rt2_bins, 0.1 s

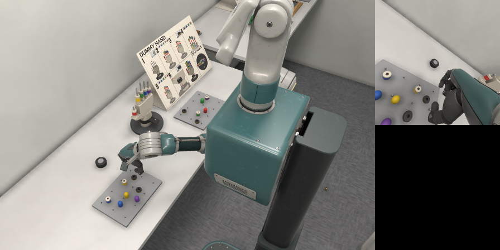R 463 -3 831, 0 0 -100, 99 -16 0, 23, tips 17 20 107, 17 72 108, 6 43 74, -10 40 66, -22 39 60. Base. Camera -84 523 1809, 35 -60 -71, -86 -50 0

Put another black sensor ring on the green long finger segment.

0 128 128 126 128 128 128 195 128 128 128 128 128 128 128 129 128 128 128 128 128 128 128 128 128 128
